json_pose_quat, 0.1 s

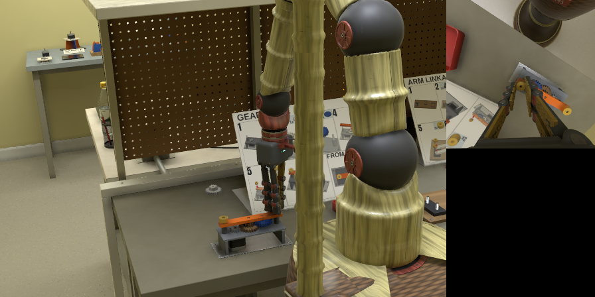R 453 -15 103, 0 0 -100, -42 91 0, 20. Base. Camera -763 663 783, 86 -38 -35, -42 -91 -5
{"arm": {"position": [0.453, -0.015, 0.103], "rotation": [0.003, 0.216, -0.976, 0.001], "gripper": 0.020}, "base": [0.000, 0.000, 0.000]}

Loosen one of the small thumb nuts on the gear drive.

{"arm": {"position": [0.453, -0.015, 0.104], "rotation": [0.007, 0.460, -0.888, -0.001], "gripper": 0.010}}
